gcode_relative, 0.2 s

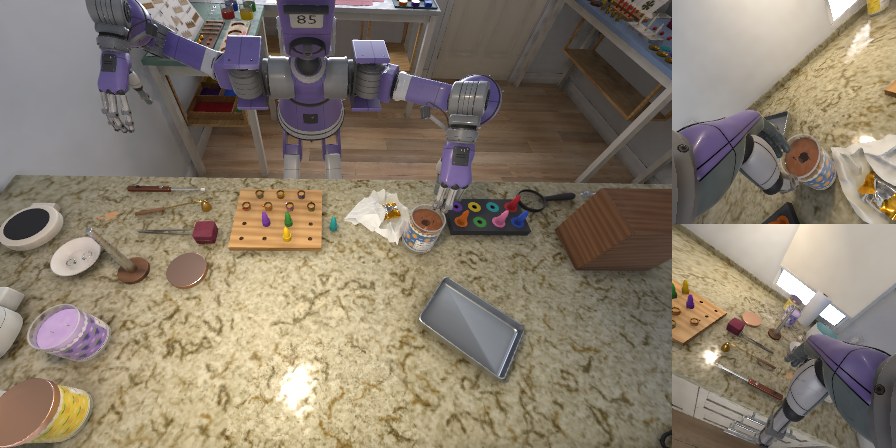R 297 -437 207, 0 0 -100, 99 -12 0, 96, tips 15 -12 123, 21 106 124, 4 106 125, -13 107 122. L 551 307 151, 1 3 -100, -98 17 0, 34, tips 16 -22 125, 24 -71 126, 6 -72 126, -10 -41 66. Base. Camera 1003 16 694, -57 6 -82, 5 100 4

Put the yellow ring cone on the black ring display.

T2 G91 G1 X4.1 Y-59.6 Z2.1 A-0.2 B0.1 C-7.3 S34.1
